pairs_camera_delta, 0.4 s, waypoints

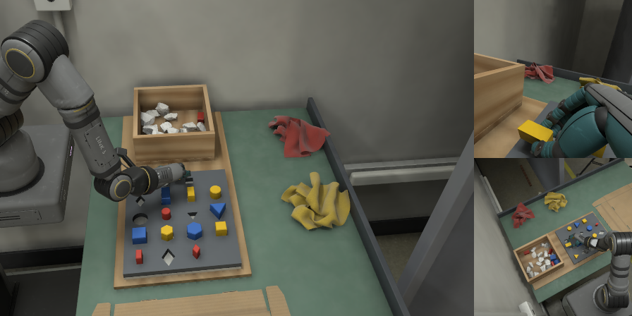R -153 40 1180, 6 11 99, 97 -22 -3, 15, tips 13 19 104, 17 46 105, 4 47 105. Base. Camera 897, 5 -74 -67

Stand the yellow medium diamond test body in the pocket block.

position x=-2 y=-9 z=-11 rotation rx=-2.5 ry=-1.0 rz=-4.7 grip=-14 thumb thumb_x=+1 thumb_y=+15 thumb_z=-3 index index_x=+0 index_y=-9 index_z=-3 middle middle_x=+0 middle_y=-5 middle_z=-2
